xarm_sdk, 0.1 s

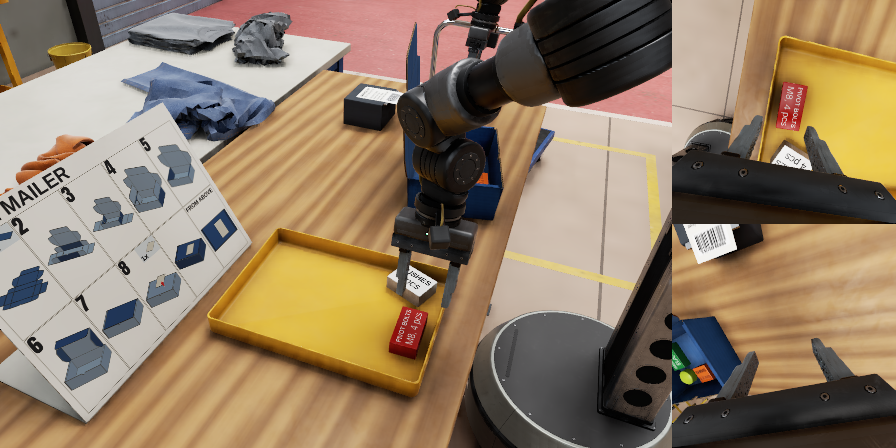R 462 -245 131, 8 21 -97, 2 -98 -21, 74. L 361 532 82, 0 22 -98, 100 0 0, 59. Base. Camera 257 1106 635, 32 -73 -60, -92 -40 0
right.set_servo_cartesian([461.9, -244.7, 130.9, -167.9, -4.9, 0.0])
right.set_gripper_position(575)
left.set_servo_cartesian([360.7, 531.8, 81.9, -179.9, -12.6, 90.1])
left.set_gripper_position(452)
base.move(0.0, 0.0, 0.0)

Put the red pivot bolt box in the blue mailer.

right.set_servo_cartesian([462.3, -244.9, 130.8, -167.9, -4.9, 0.0])
left.set_servo_cartesian([362.1, 548.0, 80.7, -179.8, -13.1, 93.6])
base.move(-0.1, 0.0, 0.0)
